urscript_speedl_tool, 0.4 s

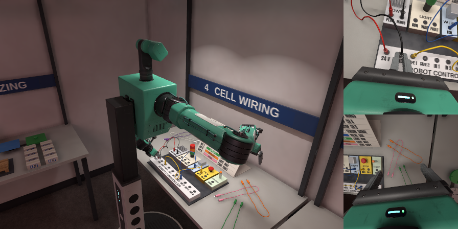R 428 751 1060, 24 94 25, 72 0 -69, 110. L -101 995 1430, 54 76 37, 56 0 -83, 11. Base. Camera 1089, 0 42 91, 100 1 0

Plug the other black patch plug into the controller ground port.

speedl(in_tool([0.001, 0.000, 0.001, 0.00, 0.00, 0.00]), a=5) # right
rq_move(0) # right
speedl(in_tool([0.012, 0.001, 0.033, 0.00, 0.00, 0.00]), a=5) # left
rq_move(255) # left
set_base([0.000, 0.000, 0.000])
